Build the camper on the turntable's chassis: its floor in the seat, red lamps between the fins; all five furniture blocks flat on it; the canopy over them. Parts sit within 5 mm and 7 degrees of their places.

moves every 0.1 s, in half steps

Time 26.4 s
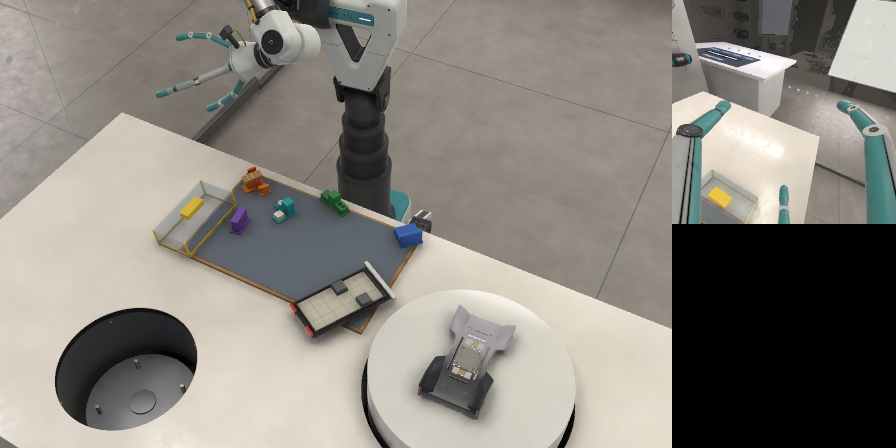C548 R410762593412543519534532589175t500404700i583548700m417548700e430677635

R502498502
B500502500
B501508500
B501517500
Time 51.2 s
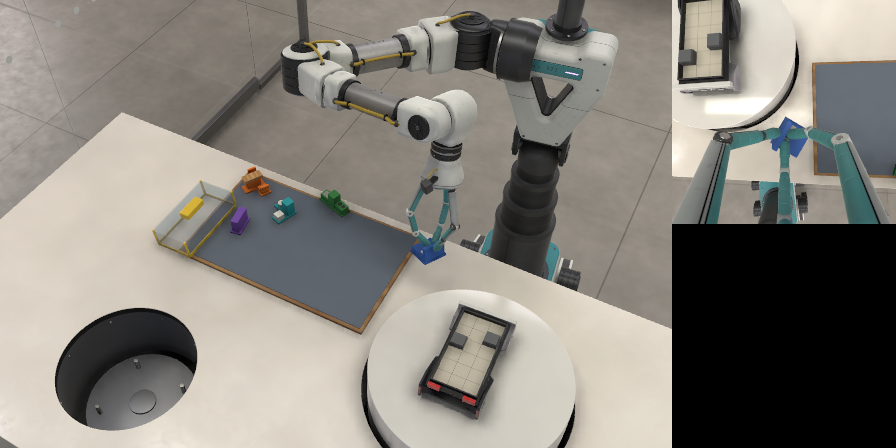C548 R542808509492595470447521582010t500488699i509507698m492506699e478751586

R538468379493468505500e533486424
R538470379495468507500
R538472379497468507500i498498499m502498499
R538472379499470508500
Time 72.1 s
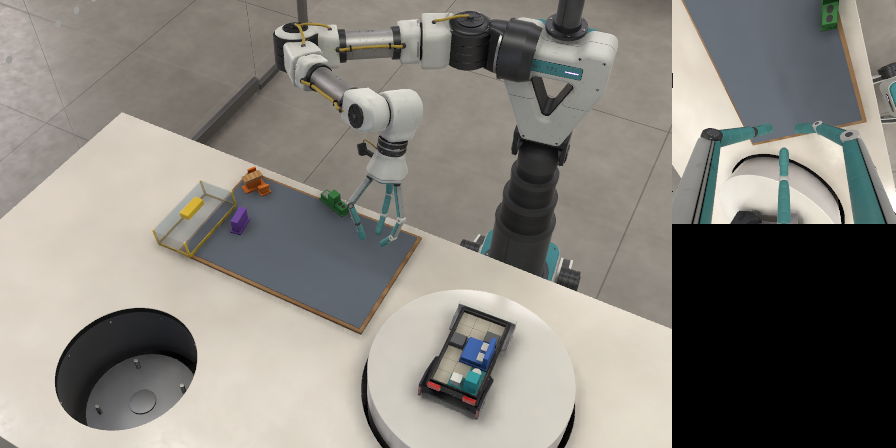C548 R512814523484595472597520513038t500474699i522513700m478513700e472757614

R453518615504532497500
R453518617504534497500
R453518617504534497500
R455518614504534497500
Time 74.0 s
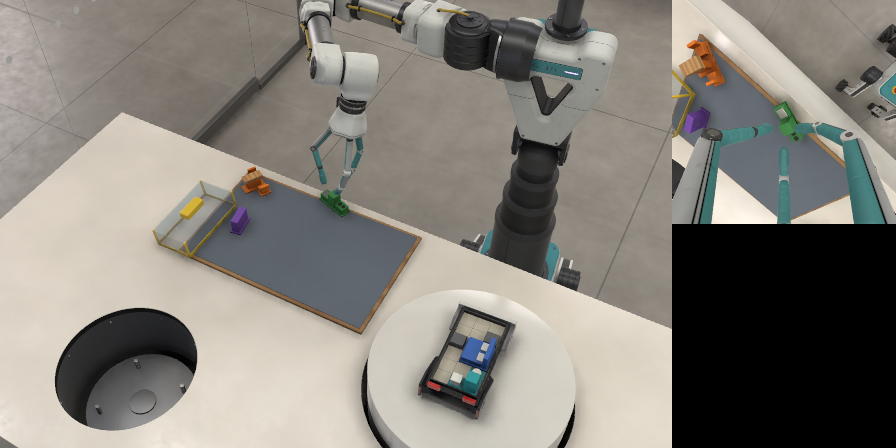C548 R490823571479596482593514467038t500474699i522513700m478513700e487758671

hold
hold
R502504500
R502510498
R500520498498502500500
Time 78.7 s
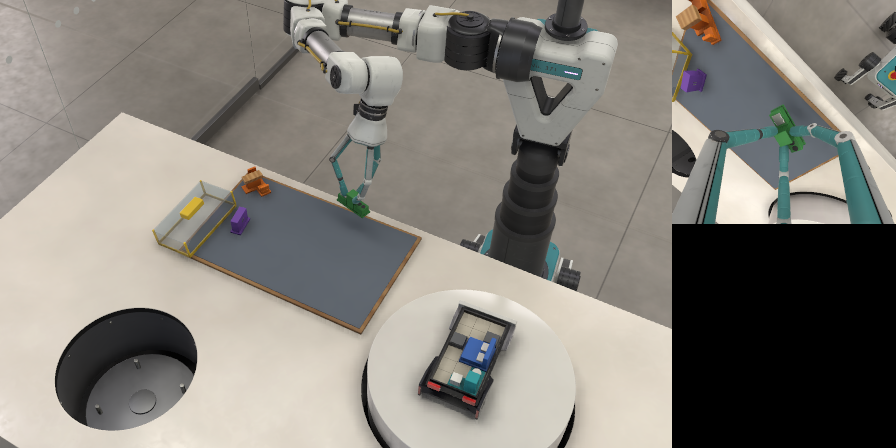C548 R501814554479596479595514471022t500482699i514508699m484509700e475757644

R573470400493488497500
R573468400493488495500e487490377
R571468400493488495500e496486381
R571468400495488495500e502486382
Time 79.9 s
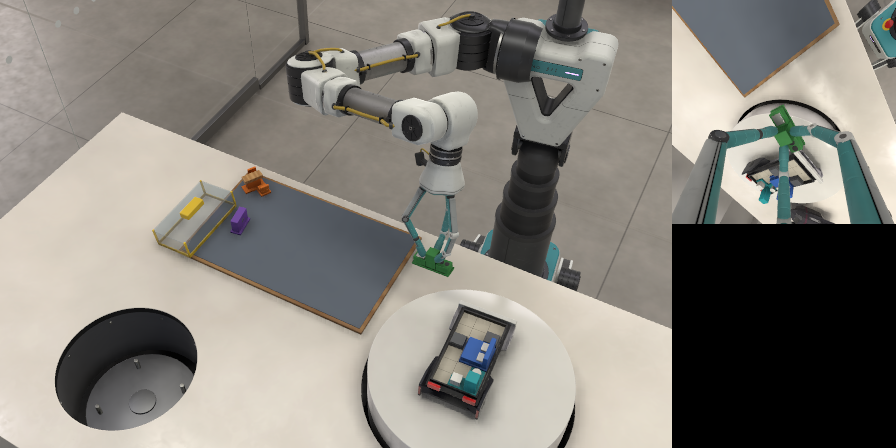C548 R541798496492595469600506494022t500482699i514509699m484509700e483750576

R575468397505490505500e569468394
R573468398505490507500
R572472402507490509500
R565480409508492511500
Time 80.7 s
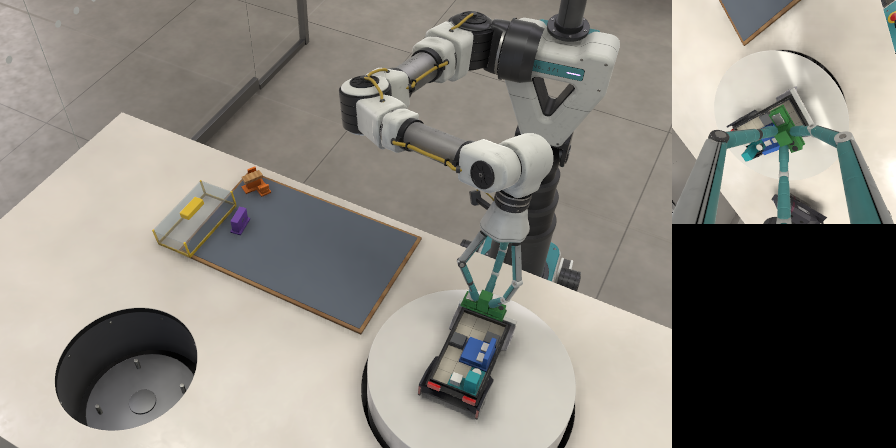C548 R561793467487596476599514504022t500482699i514509699m484509700e509742545

R504540497
R502536500
R502526502
R504518501
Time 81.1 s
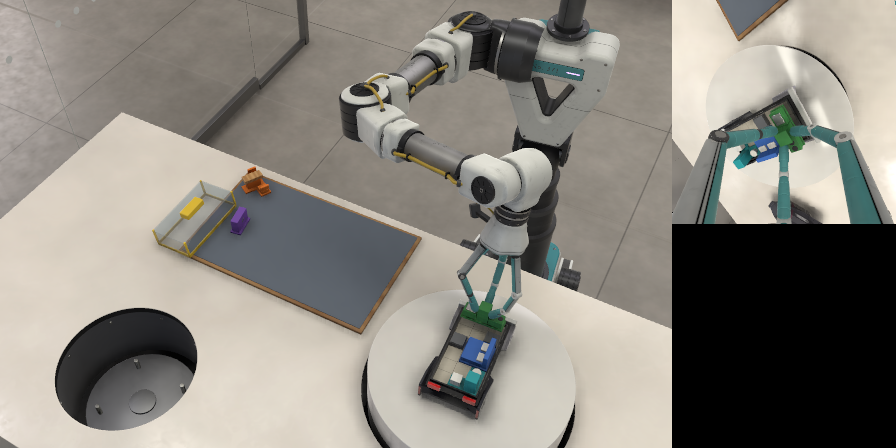C548 R561801466487596476599515504022t500482699i514509699m484509700e509746545

hold
hold
R502498502
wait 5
R505498503
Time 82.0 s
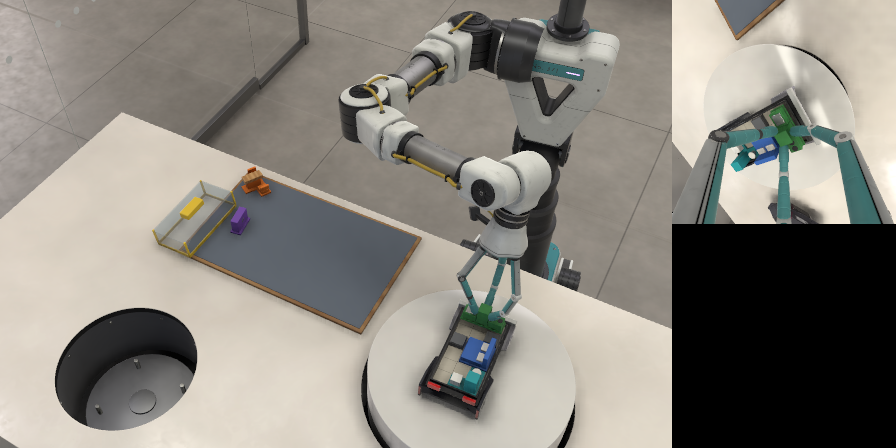C548 R561803466487596476599515504022t500482699i514509699m484509700e509747545

hold
hold
R502498502
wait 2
R502498500502500500500
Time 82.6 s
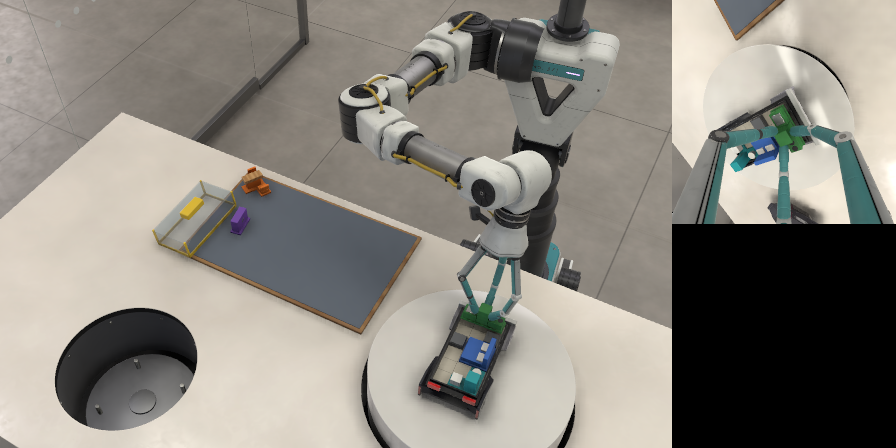C548 R562803466487596476599515504022t500482699i514509699m484509700e509747545

R502500500504500499500
hold
R502502500504498499500
R502504502
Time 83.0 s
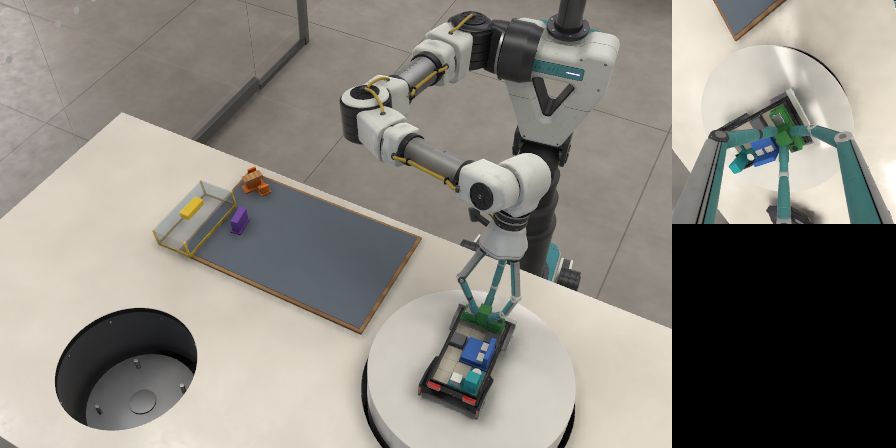C548 R561803466487597478599514505022t500482699i514509699m484509700e509747544

R502508502
R502510502
R502510502
R502508502
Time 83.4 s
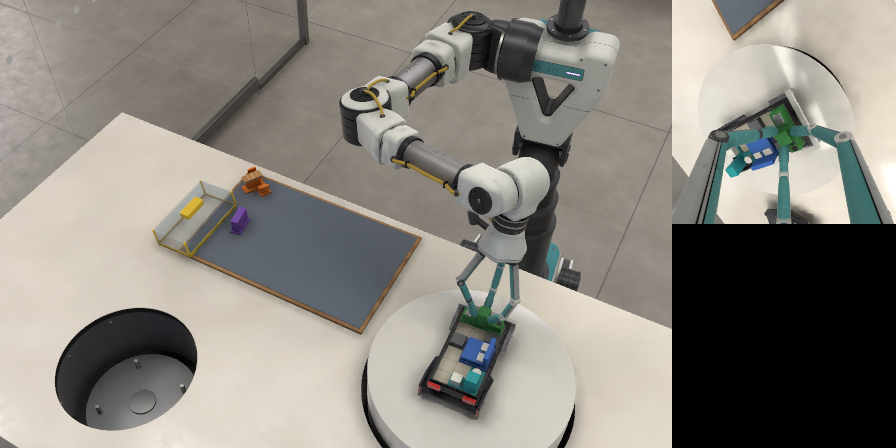C548 R561805466488597479599514505022t500482699i514509699m484509700e509748544

R504506501
hold
R504502501
hold
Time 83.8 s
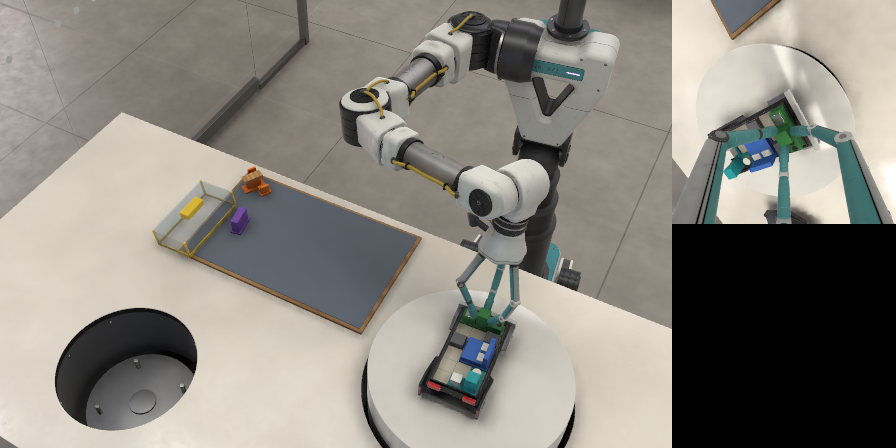C548 R562806466488597479599514505022t500482699i514509699m484509700e509749544

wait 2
Rt500502500i499499500m503498499
Rt500501500i500500501m500500501
Rt500499500i501501500m499500500
Rt500498500i502501500m499501500
Rt500498499i502501499m498501499
Rt500497500i503502500m497501500
Ri504502500m497501500
hold
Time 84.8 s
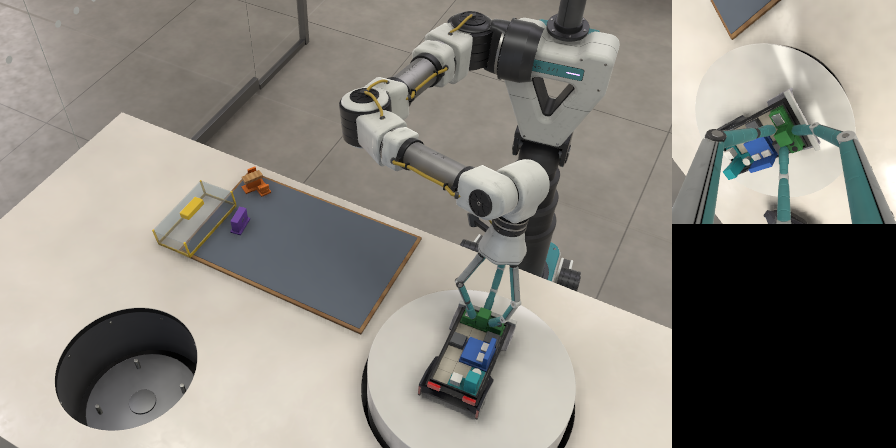C548 R562807466488597478599514505031t500478699i518511700m480511700e509749544

R502494502t500499500m500501500
R502488502
R500478502
R499466506
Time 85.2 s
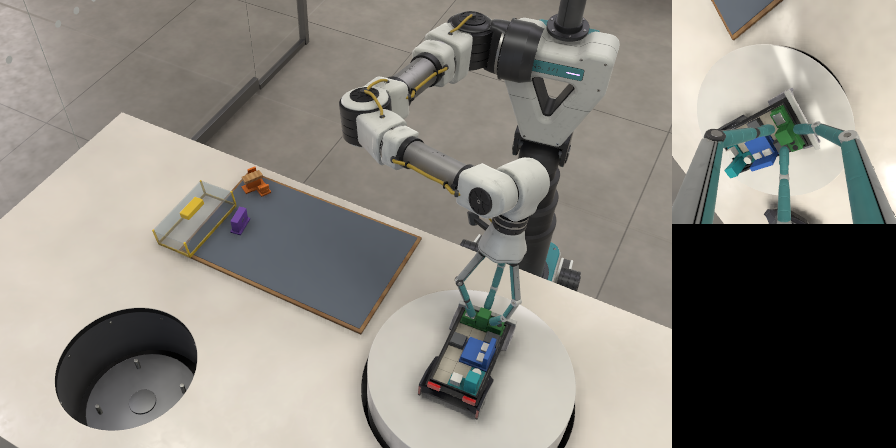C548 R561805466488597478599514506033t500477699i520512700m480512700e509748544

R490462516498502498500
R475466532497504496500
R453480552495508495500t500497500i502501500m498501500
R434494571493510495500
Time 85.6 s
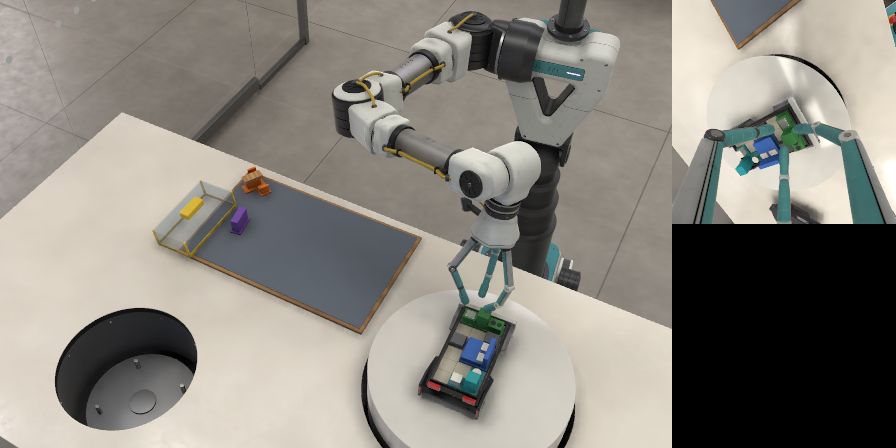C548 R557799471489597477599512503034t500476699i520512700m480512700e504746549

R422508585493510495500i502501500
R415516594491512495500
R414518596491512495500
R414518596493512497500
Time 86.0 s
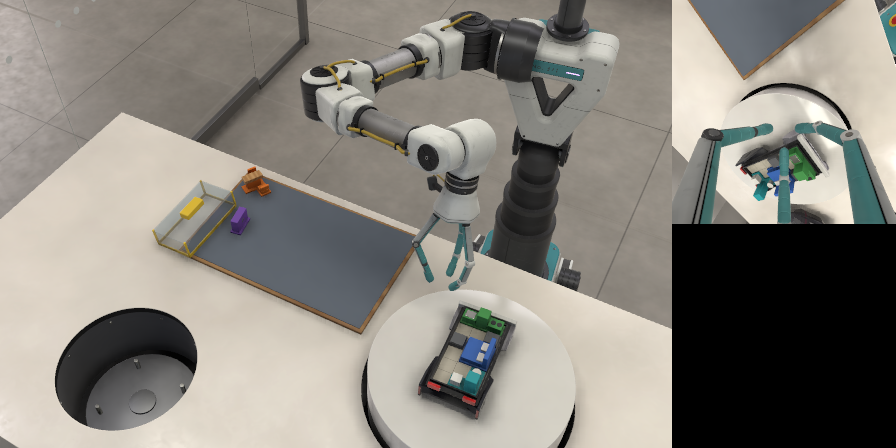C548 R542802486490595472599509495038t500474699i522513700m478513700e487751568

R416518596496512499500e434518626
R416518596496514501500e445514628
R415518594498514500500e453514631
R416518596500514502500
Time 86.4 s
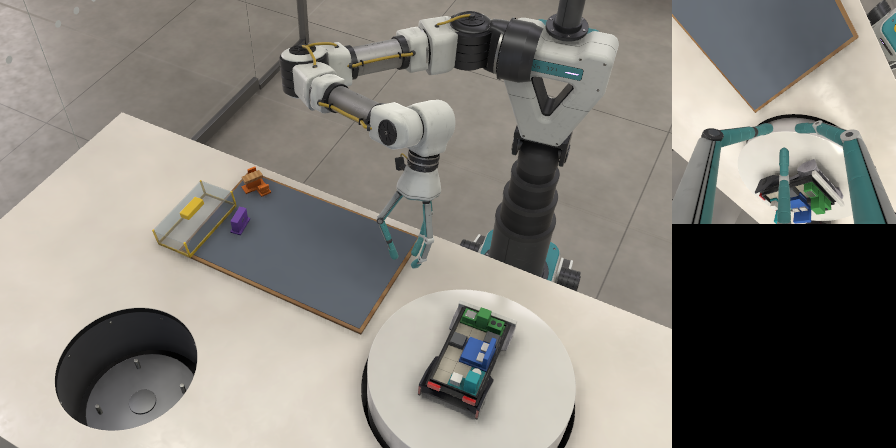C548 R525805503488594469599508487038t500474699i522513700m478513700e477753591

R417518594503514504500
R417518592505514505500
R415518592505514505500
R415518592505514505500
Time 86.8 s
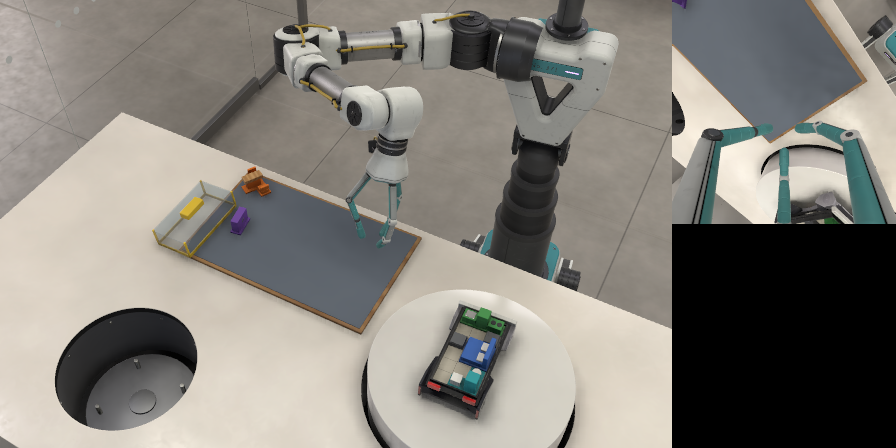C548 R509809520484594472597510479038t500474699i522513700m478513700e472756613

R415518594505516505500
R415518594507516505500
R415516594507516505500
R415516592507514505500
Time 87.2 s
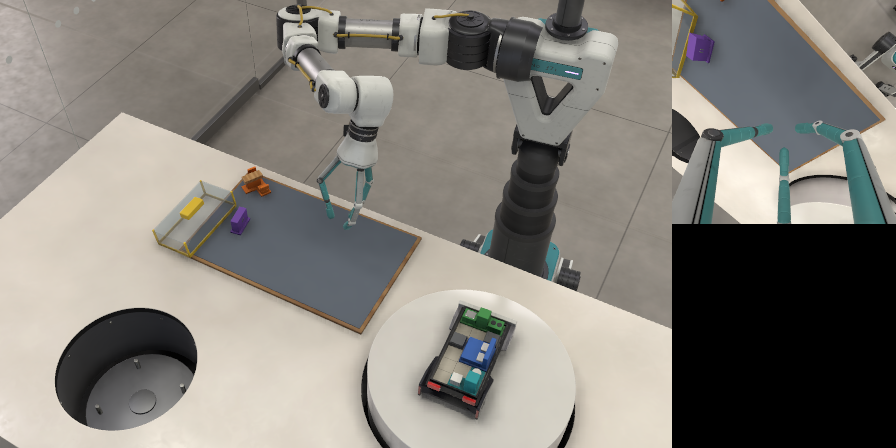C548 R493813537479595476594514470038t500474699i522513700m478513700e473757634

R415518592507514505500
R415518592507514505500
R415518592509514503500
R415516592510516502500e531502584
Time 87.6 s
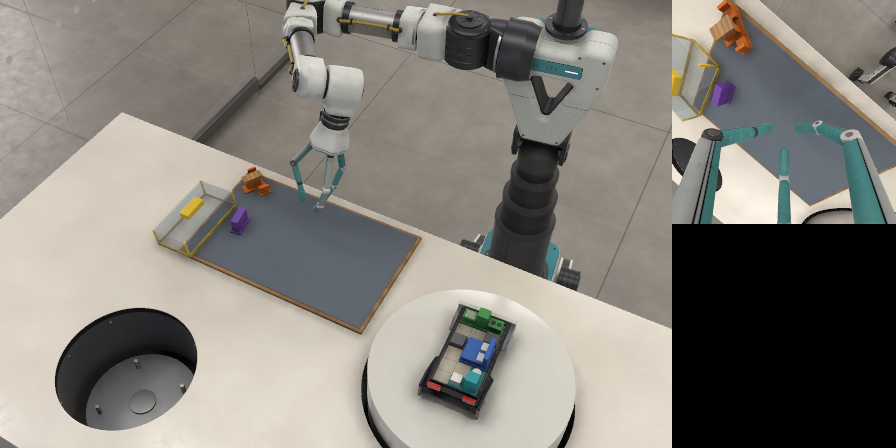C548 R476817554475595482591517462038t500474699i522513700m478513700e478757654

R413516590514516500500e529508568
R413516590516516498500
R413516590516516496500
R413518592516516496500
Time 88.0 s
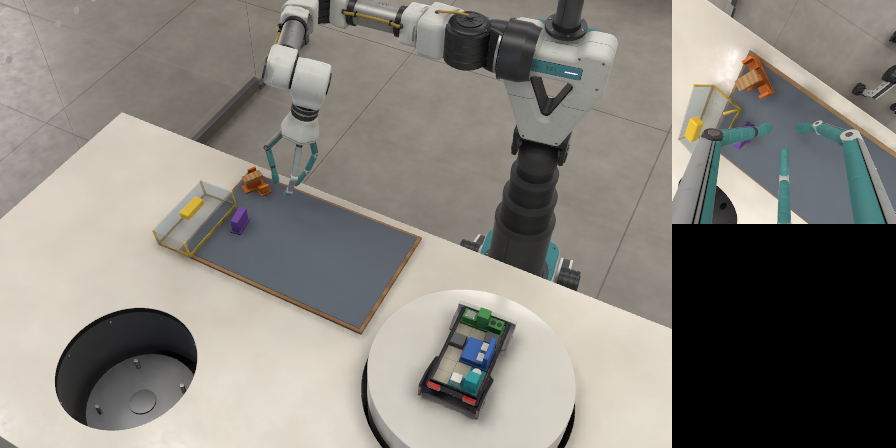C548 R460820571475597493587519455038t500474699i522513700m478513700e483758665

R418516586516514496500
R425514576516512496500
R441510562512510498500
R460506543508508499500
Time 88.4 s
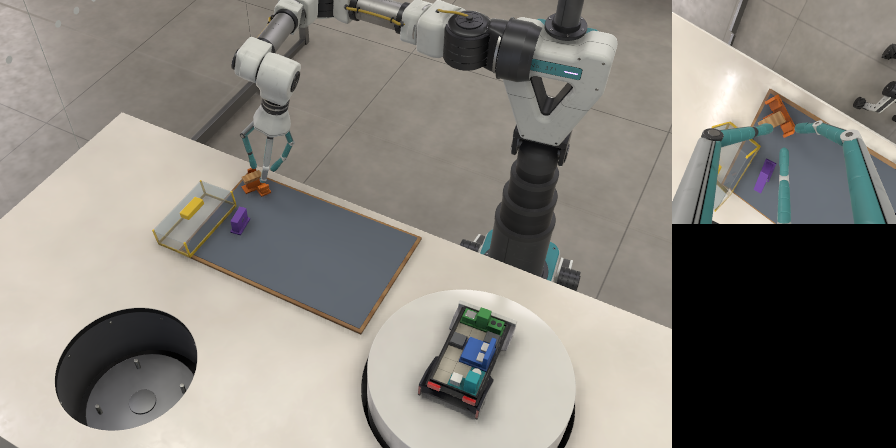C548 R446824586478598504584521450038t500474699i522513700m478513700e486757669

R478502526
hold
R499498504
hold
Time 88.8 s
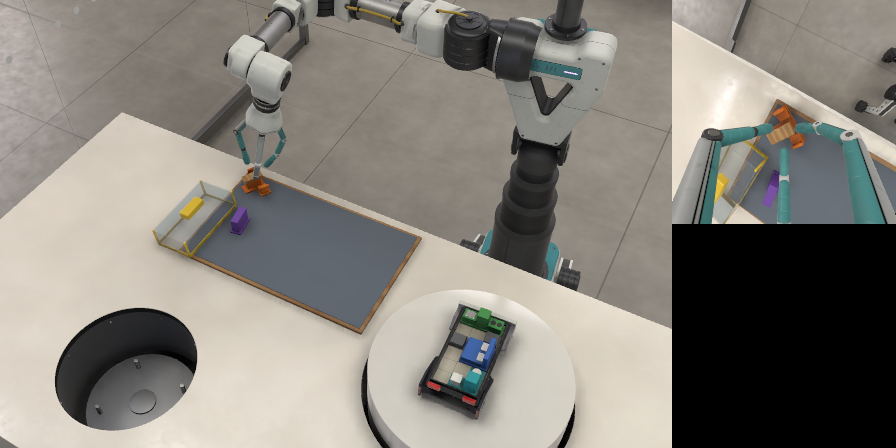C548 R443824589479597506583521449038t500474699i522513700m478513700e487757670

R504496501
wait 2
R502502500
R502508500
R500516500
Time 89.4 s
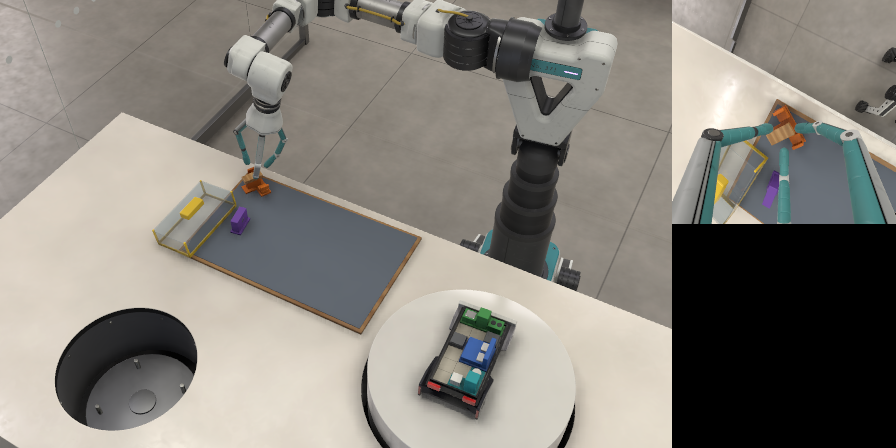C548 R443825589478597506583522449038t500474699i522513700m478513700e487757670

R500522502
R500524502
R502524502t500503500i497498500m503498500
R502518500i496498499m504497499
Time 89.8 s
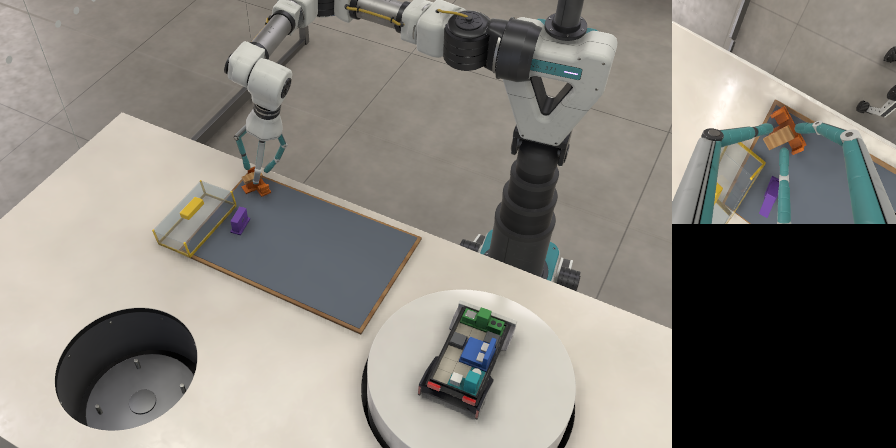C548 R442830589478597506583522449037t500475699i522513700m479513700e487757670

R502510500t500504499i494496498m506496498e497510496
R502502500t500501500i498499500m502499500e500508500
Rt500504499i496498499m504498499
Rt500500501i502501501m498501501
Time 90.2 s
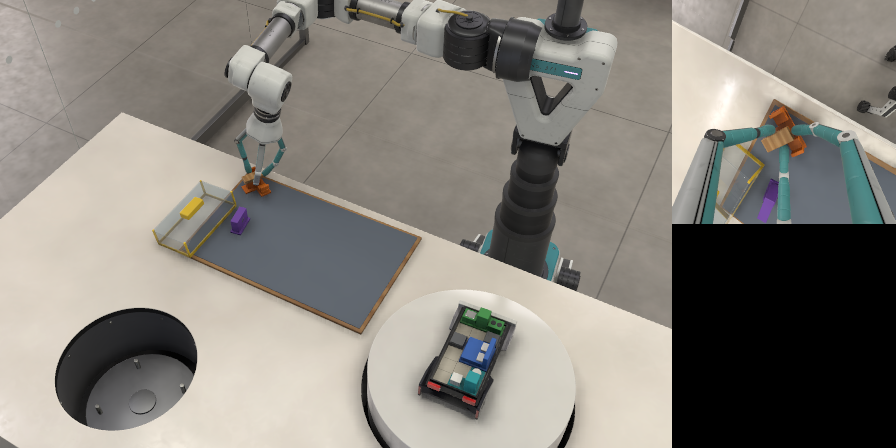C548 R442831589478597506583521449028t500478699i517510699m483510699e486758670

hold
Rm497502501
Rt500503500i498499500m502499500
Rt500506500i496498500m504497500
Rt500506500i496498500m505497500
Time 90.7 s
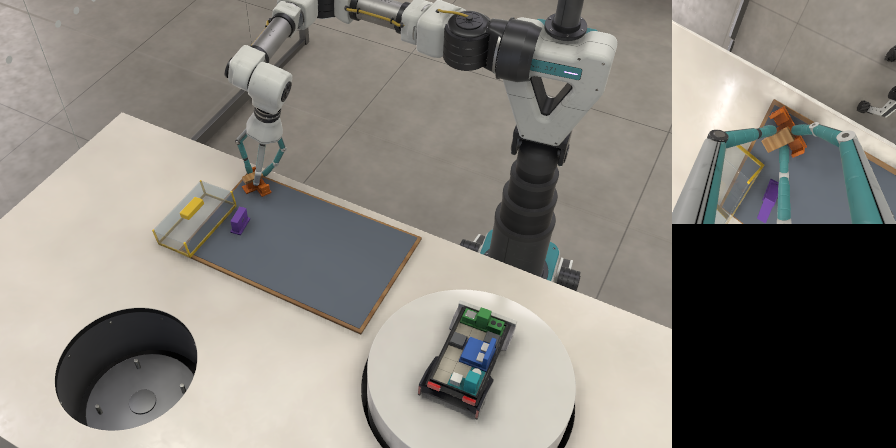C548 R442831589478597506583521449025t500481700i517510699m483510700e486758670

Rt500501500i496498500m500499500
Rt500505498i496498499m505497498
Rt500506498i495497498m507496497
hold
Rm506496498
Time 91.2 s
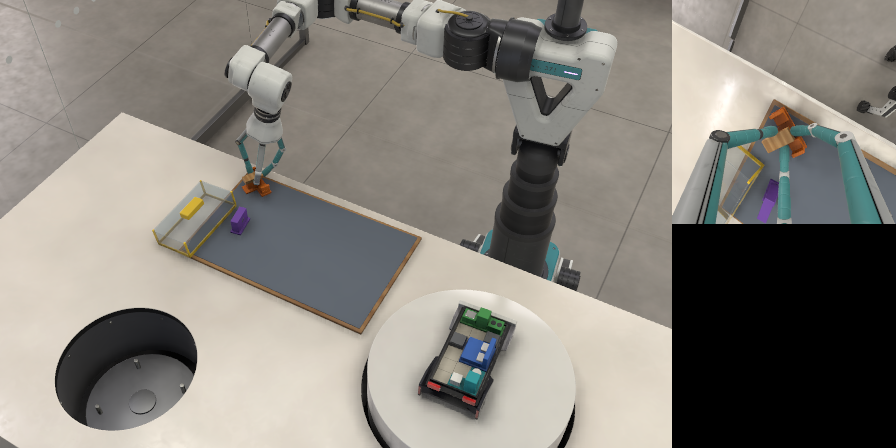C548 R442831589478597506583521449023t500483700i515509699m484510699e487758670

Rm505496498
R502492502
R502484502
R504468501
R504456501
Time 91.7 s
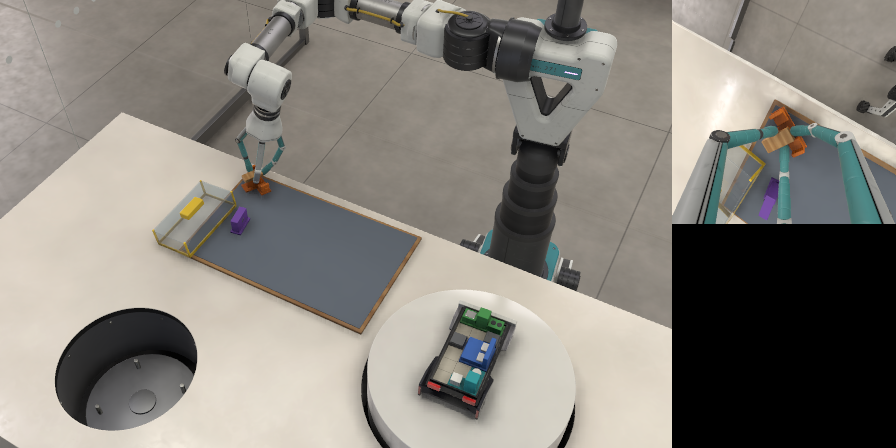C548 R442830589478597506583521449023t500483700i515509699m484510699e487758670

R504448499
R502446500502500500500
R502456500
R502470500
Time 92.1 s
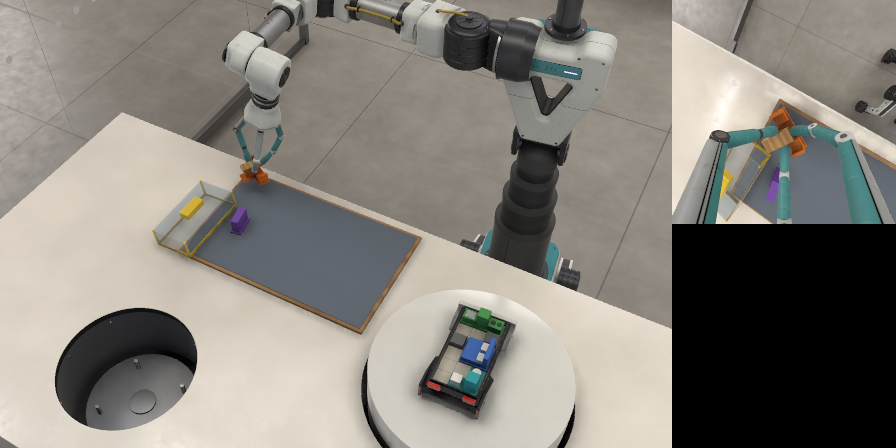C548 R442821589479597506583522449023t500483700i515509699m484510699e486757669

R504484501
R504490501
hold
hold
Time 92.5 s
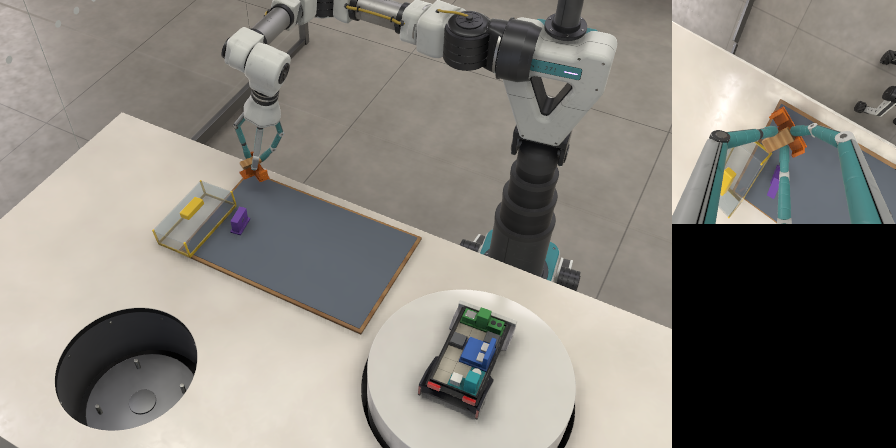C548 R442819589479597506583522449023t500483700i515509699m484510699e486757669

hold
R509496493498498502500
R517494481498492502500i495498498m505495498
R532490461496482503500
R546484442496474501500
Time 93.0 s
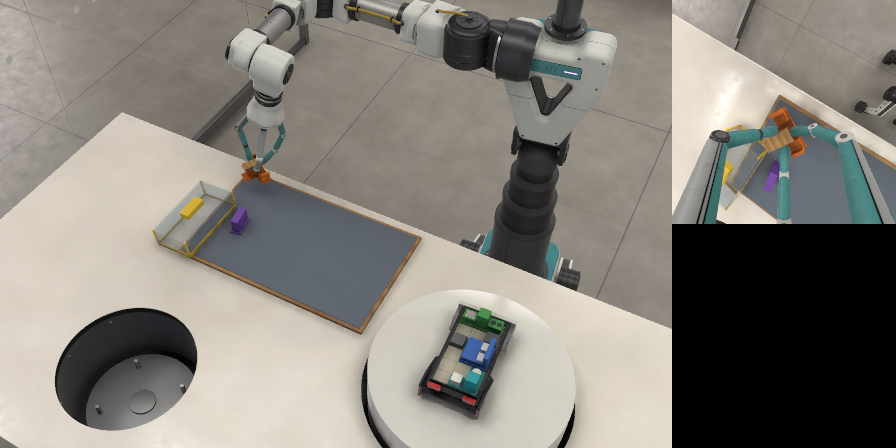C548 R444818586477597504585522453023t500483700i515509699m484509699e485757668

R559480422492466503500
R567478411492460503500
R572478404491456505500
R574478404491456505500
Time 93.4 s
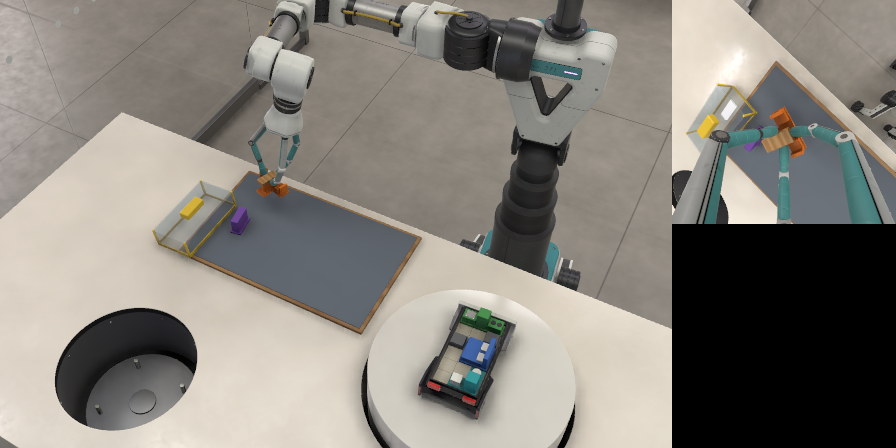C548 R455815570475597495594522473023t500483700i515509699m484509699e482757662

R574478404491456507500
R574478402493456507500i497497499
R573478400495456507500
R573476400497456507500
